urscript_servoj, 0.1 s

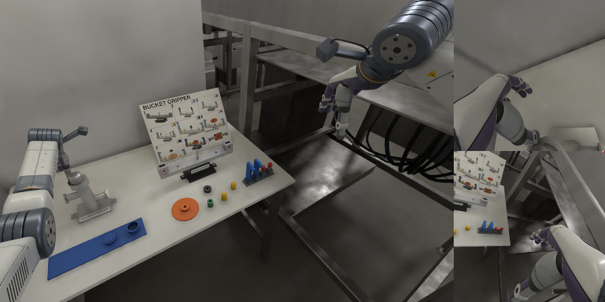R joints 89 46 -59 104 -114 98 -131, 583 -207 1288, 0 0 -100, 100 0 0, 96, tips 15 -12 123, 21 106 124, 4 106 125, -13 107 122, -28 104 102. L joints 56 31 5 36 -6 -64 32, 675 633 982, -1 -1 -100, -56 -83 1, 68, tips 5 -7 123, 24 -90 125, 7 -90 125, -10 -40 65, -21 -39 60. Torso joints 815. Base. Camera 139 10 1538, 78 4 -62, 6 -100 0
servoj([1.5602, 0.7942, -1.0307, 1.8068, -1.9953, 1.7044, -2.2823]) # right
rq_move(0) # right
set_thumb([0.015, -0.012, 0.123]) # right
set_index([0.021, 0.106, 0.124]) # right
set_middle([0.004, 0.106, 0.125]) # right
set_ring([-0.013, 0.107, 0.122]) # right
set_little([-0.028, 0.104, 0.102]) # right
servoj([0.9726, 0.5362, 0.0939, 0.6232, -0.1126, -1.1162, 0.5583]) # left
rq_move(74) # left
set_thumb([0.005, -0.007, 0.123]) # left
set_index([0.024, -0.090, 0.125]) # left
set_middle([0.007, -0.090, 0.125]) # left
set_ring([-0.010, -0.040, 0.065]) # left
set_little([-0.021, -0.039, 0.060]) # left
set_torso([0.815])
set_base([0.000, 0.000, 0.0000])

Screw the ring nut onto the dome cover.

servoj([1.5628, 0.7949, -1.0292, 1.8129, -1.9932, 1.7089, -2.2774]) # right
servoj([0.9406, 0.4876, 0.0790, 0.7047, -0.1580, -1.1849, 0.6489]) # left
set_thumb([0.013, -0.007, 0.124]) # left
set_middle([0.007, -0.091, 0.125]) # left
set_ring([-0.010, -0.040, 0.066]) # left
set_base([0.000, 0.000, -0.0012])
